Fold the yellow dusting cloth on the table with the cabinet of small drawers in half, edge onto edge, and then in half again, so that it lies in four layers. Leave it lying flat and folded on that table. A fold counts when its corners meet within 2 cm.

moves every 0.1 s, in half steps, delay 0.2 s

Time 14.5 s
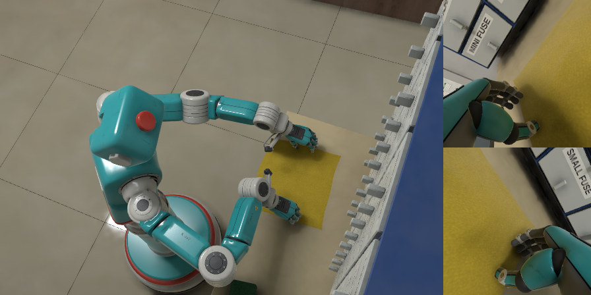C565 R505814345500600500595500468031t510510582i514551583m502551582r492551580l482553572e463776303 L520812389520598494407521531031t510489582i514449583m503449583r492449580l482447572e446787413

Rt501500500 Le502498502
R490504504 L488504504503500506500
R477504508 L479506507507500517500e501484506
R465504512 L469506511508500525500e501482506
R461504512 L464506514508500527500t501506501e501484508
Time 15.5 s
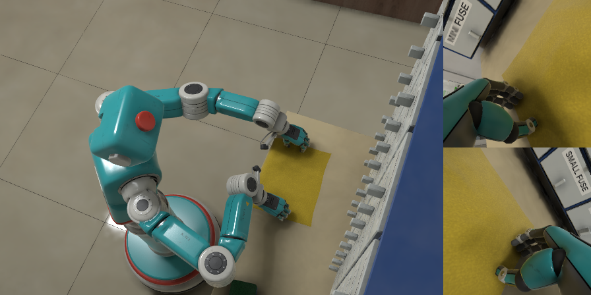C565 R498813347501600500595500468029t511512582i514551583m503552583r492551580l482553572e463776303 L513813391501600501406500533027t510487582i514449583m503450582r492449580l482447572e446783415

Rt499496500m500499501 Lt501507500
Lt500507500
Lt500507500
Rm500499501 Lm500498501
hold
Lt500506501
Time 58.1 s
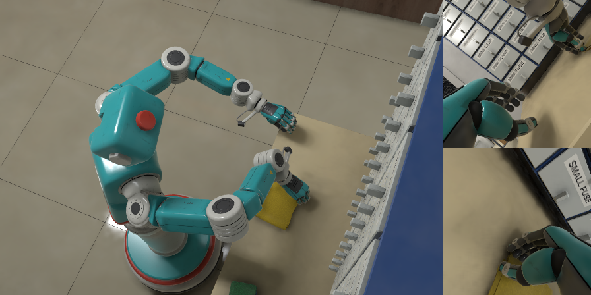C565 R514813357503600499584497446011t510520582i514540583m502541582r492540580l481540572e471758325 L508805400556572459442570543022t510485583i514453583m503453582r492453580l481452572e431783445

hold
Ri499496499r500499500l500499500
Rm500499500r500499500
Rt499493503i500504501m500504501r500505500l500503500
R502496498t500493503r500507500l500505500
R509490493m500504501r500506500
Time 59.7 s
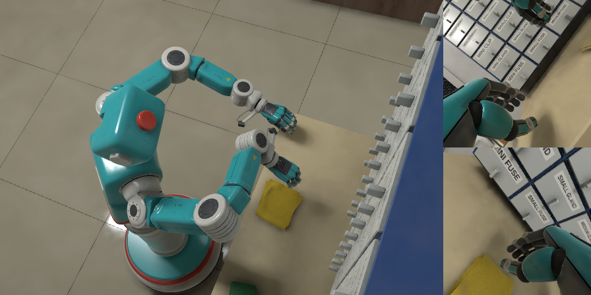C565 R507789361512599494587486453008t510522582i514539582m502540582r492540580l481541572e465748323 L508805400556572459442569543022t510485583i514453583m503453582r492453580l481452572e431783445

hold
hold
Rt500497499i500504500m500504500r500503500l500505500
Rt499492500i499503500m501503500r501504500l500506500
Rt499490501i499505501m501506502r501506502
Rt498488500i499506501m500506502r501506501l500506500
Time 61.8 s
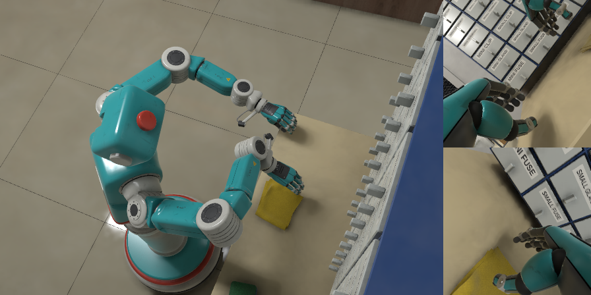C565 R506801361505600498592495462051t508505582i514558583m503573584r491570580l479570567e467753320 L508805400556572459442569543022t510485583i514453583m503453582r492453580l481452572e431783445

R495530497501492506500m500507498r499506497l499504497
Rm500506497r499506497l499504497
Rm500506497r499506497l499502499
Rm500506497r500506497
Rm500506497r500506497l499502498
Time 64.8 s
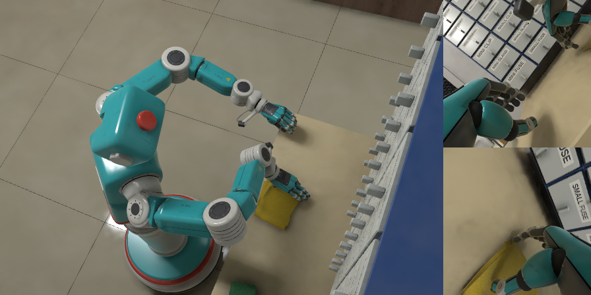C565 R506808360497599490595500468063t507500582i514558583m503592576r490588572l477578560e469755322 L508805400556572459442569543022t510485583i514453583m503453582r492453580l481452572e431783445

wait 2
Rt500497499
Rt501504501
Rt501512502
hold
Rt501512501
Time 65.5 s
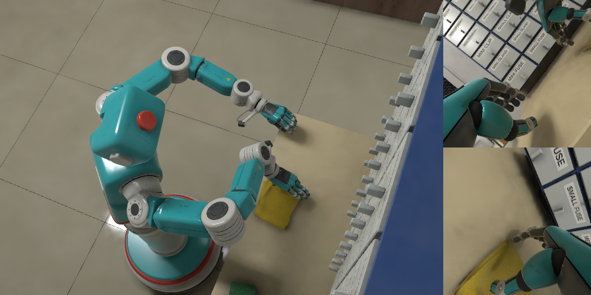C565 R506807360497599490595500468062t507503582i514558583m503592576r490588572l477578560e468755322 L508805400556572459442569543022t510485583i514453583m503453582r492453580l481452572e431783445

Rt501511500
Rt501507500
Rt501505500
Rt500503500
Rt500502500
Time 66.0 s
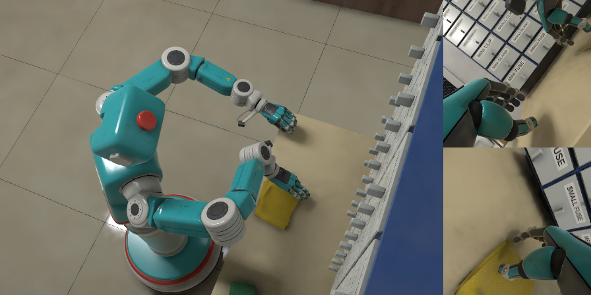C565 R506807360497599490595500468047t509518584i514558583m503592576r490588572l477578560e468755322 L508805400556572459442569543022t510485583i514453583m503453582r492453580l481452572e431783445

hold
Rt500501500
R496500501500502500500
R490508504500508502500
R485516506500514502500
R487518506500514502500
R491518506
R494514501
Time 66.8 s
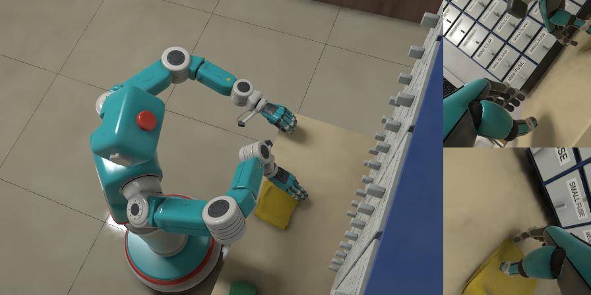C565 R504809361495599491592501461045t509520584i514558583m503592576r490588572l477578560e469755325 L508805400556572459442569543022t510485583i514453583m503453582r492453580l481452572e431783445

R496512499
R498510500
R498508500502502500500
hold
R498506498500500500500t501501500
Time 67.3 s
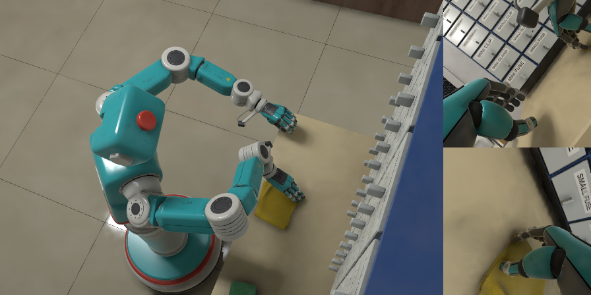C565 R503813362494599491591501460045t508520583i514558583m503592576r490588572l477578560e470757326 L508805400556572459442569543022t510485583i514453583m503453582r492453580l481452572e431783445

hold
hold
R498504498503500504500
R500504498503500508500
Rt502500500
hold
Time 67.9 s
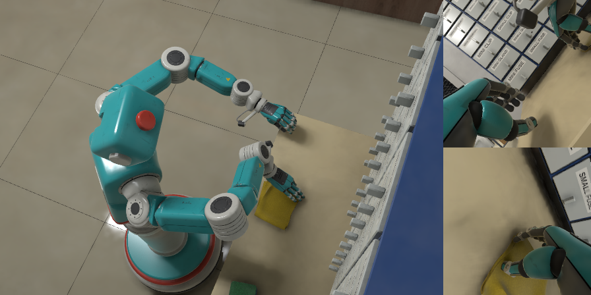C565 R503813362492599493591505459045t507521583i513558583m503592576r490588572l477578560e470757326 L508805400556572459442569543022t510485583i514453583m503453582r492453580l481452572e431783445

hold
Rt502494500
Rt502495500
Rt502494500
Rt501494500
Rt501493500
Rt501492500
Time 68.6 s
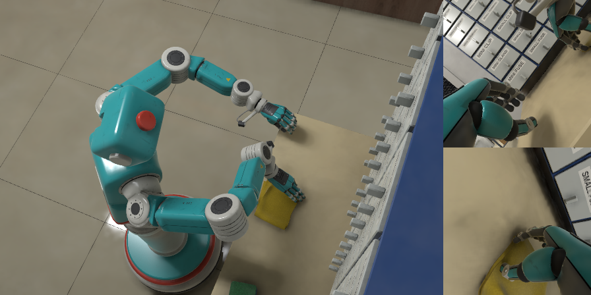C565 R504813362491599493591505459047t508517583i513557583m503592576r490588572l477578560e470757326 L508805400556572459442569543022t510485583i514453583m503453582r492453580l481452572e431783445

Rt500492500
Rt500491500
Rt499491500
Rt499491499
hold
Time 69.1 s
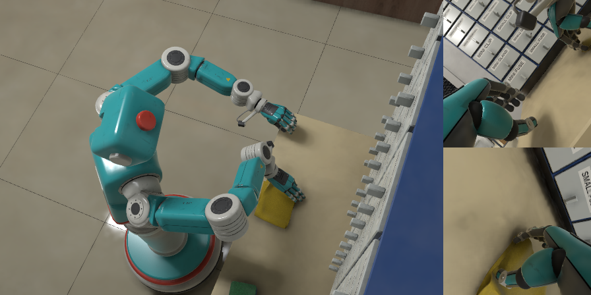C565 R504813362491599493591505459057t508508582i513557582m503592576r490588572l477578560e470757326 L508805400556572459442569543022t510485583i514453583m503453582r492453580l481452572e431783445

hold
hold
hold
hold
R496500499496500490500t500499500e505510505
R494498499491500479500
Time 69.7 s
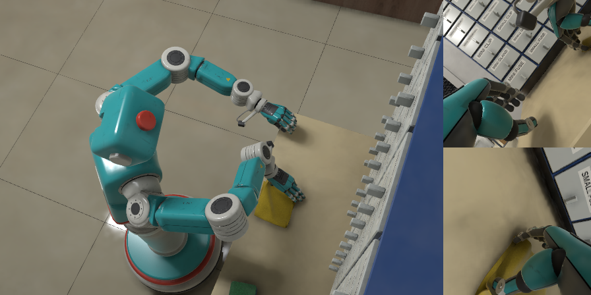C565 R503813362492599493591505459063t507502581i513558582m503592576r490588572l477578560e470757326 L508805400556572459442569543022t510485583i514453583m503453582r492453580l481452572e431783445

R494494501490500477500t500498500
R496488503493498483500 L496498501
R500482500t500498500e502504500
R502474498500496502500t500498500e500506490
R502472498503496508500t500498500
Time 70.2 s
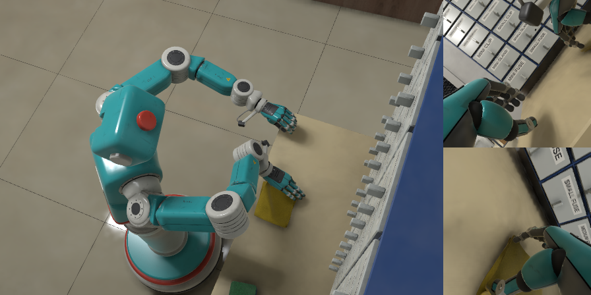C565 R504811362506599487591489460063t507500581i514558583m503592576r490588572l477578560e470757327 L508805400556572459442569543022t510485583i514453583m503453582r492453580l481452572e431783445

R502474498504496510500t500498500
R500484500t500498500
Rt499497500
R498498500
Rt499497499
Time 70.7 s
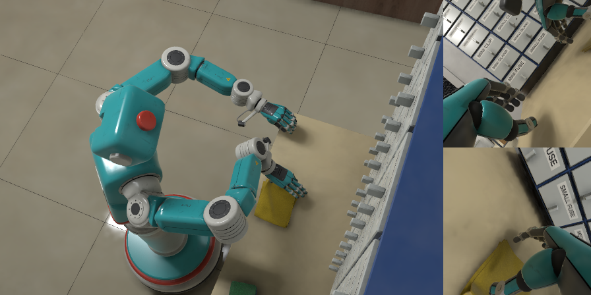C565 R504806362501599488593495462063t506495581i514558583m503592576r490588572l477578560e470756324 L508805400556572459442569543022t510485583i514453583m503453582r492453580l481452572e431783445

R496492499t504501501i500508500m500484506r501482508l503494505 L494494499500498500500t500505499i500494500m500495500r500495500l501494500
R489466498502498498500m500476508r502481508l505488509 L482470503503494506500t500517499i500483500m500483500r500485501l500486499
R481438497503498493500r501483507 L467444507508488511500t500518500i500482500m500482500r500485501l500485498
R471420494505498491500m500487502r501491502 L449432512511482517500r500486500l500490497
R461416494506496489500 L439436514511478520500r500493499l500495498
R457422495506494487500 L436444516512476522500l500497499
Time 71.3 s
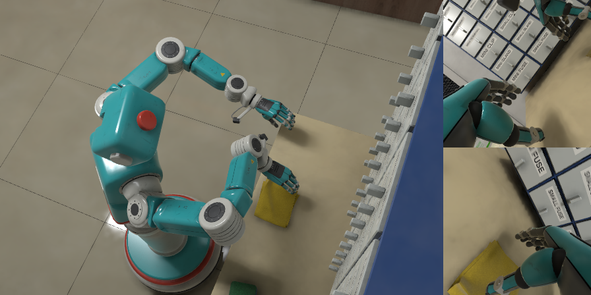C565 R501795361505599491593492463061t510496582i514566583m503568583r491569580l482566569e466751321 L502796402554578467434563541057t510503583i514436583m503436583r492438581l481437570e427769449

R461434494506494487500 L442452515511478520500
R475460496 L463470512506486513500e472430478
R489484498502500498500 L486488504503494506500
hold
hold
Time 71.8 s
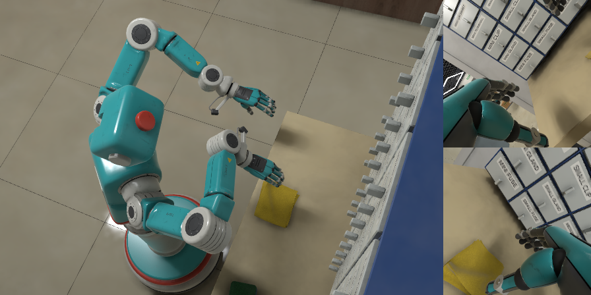C565 R494782360513599495593486466060t510496582i514566583m503566583r492566580l482566569e461746316 L491786405546587481420550534060t510504582i514435583m503434582r492434580l481434569e418747446

hold
hold
hold
R498500500
hold
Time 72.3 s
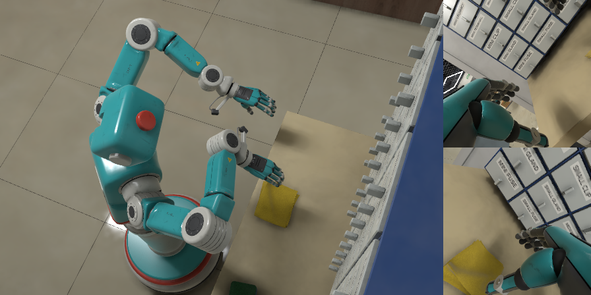C565 R494782360513599495593486466060t510496582i514566583m503566583r492566580l482566569e461746316 L491786405546587481420550534060t510504582i514435583m503434582r492434580l481434569e418747446

hold
hold
hold
hold
hold
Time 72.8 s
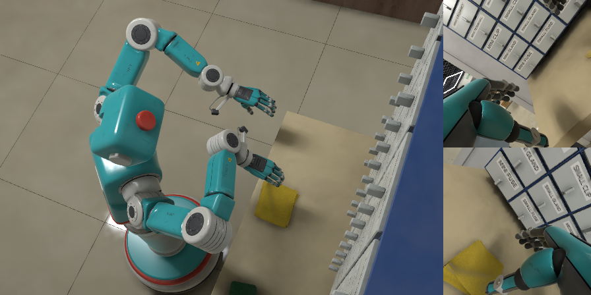C565 R494782360513599495593486466060t510496582i514566583m503566583r492566580l482566569e461746316 L491786405546587481420550534060t510504582i514435583m503434582r492434580l481434569e418747446

done
